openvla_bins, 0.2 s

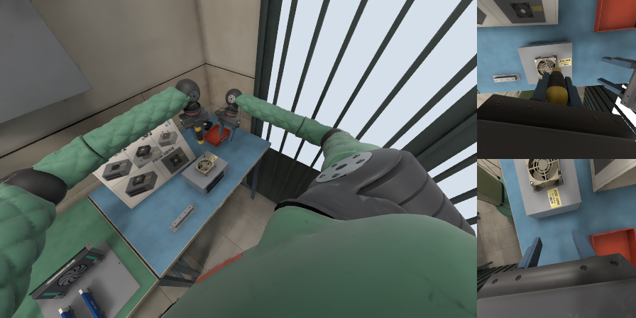R -72 -122 879, -25 84 48, -81 -45 37, 60. L -184 -112 742, 0 64 77, 81 -46 37, 29. Base. Head -38 50. Camera 764, 0 -64 -77

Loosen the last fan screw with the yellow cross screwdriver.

128 128 128 128 128 128 138 130 129 128 130 179 191 0 128 128 128 128 128
